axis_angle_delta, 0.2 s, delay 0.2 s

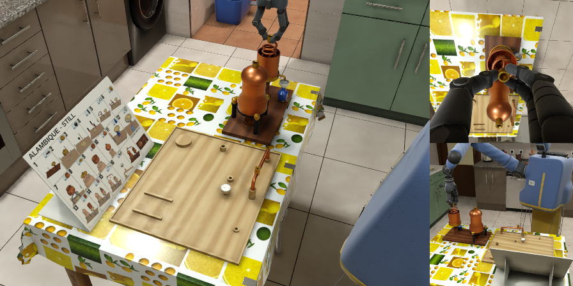R 832 -362 295, -3 0 -100, -92 -39 3, 10, tips 0 -15 176, 15 17 177, -15 17 178. Base. Camera -27 792 1046, 52 -53 -67, -71 -71 0

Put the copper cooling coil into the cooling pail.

position: 0.0 0.0 -1.2; rotation: 0.62 0.78 0.02 0.1; gripper: 0.0; thumb: 0.0 1.3 -0.5; index: 0.0 -1.1 -0.4; middle: 0.0 -1.3 -0.5
